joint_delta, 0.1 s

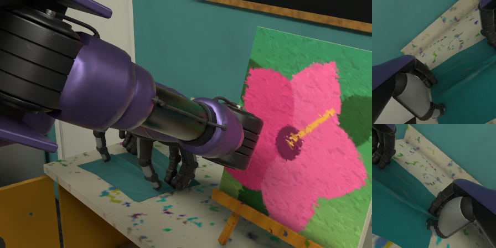R joints 61 -5 -93 86 23 -89 94, 637 208 25, 0 0 -100, 100 -1 0, 20, tips 28 61 215, 37 105 218, 7 110 218, -22 107 213, -48 111 191. L joints 3 46 -13 117 28 -69 30, 652 481 26, 0 0 -100, -100 1 0, 74, tips 26 -32 217, 37 -132 220, 7 -132 219, -22 -133 213, -48 -136 191. Torso joints 674. Camera -277 -1143 824, 56 75 -36, 80 -60 -2

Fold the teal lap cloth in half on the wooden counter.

R500500500499501500499511t499490503i500509502m500503502r500506500l500506500 L500499499499500501500501t500500501i500500500m499500500r500500500l500500500
